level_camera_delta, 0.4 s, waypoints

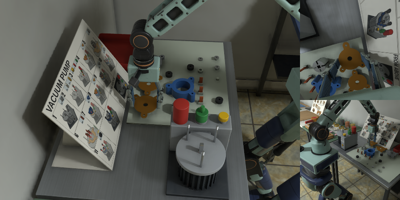R -34 824 768, 0 100 0, -100 0 10, 78. Base. Camera 873, -2 73 69, 100 2 0

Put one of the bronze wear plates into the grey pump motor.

R526343493500500499490 B500500500
